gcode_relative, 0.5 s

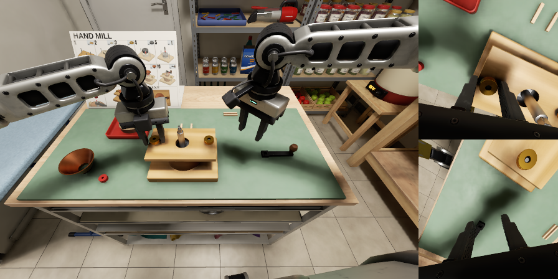R 405 -164 154, 0 0 -100, 80 61 0, 44. L 441 102 121, 0 0 -100, 6 -100 0, 36. Base. Head -8 49. Camera 117 -11 472, 65 -9 -76, -14 -99 0

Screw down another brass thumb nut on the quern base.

T2 G91 G1 X0.4 Y0.1 Z0.1 A-0.1 B0.0 C-24.7 S20.1
